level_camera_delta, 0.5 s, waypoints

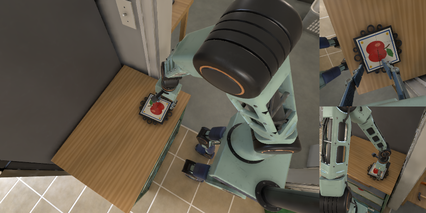R 4 726 332, -8 100 3, -87 -8 49, 66. Base. Camera 775, -3 92 39, 100 3 0

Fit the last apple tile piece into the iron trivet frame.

R517436488517500519500 B500500500
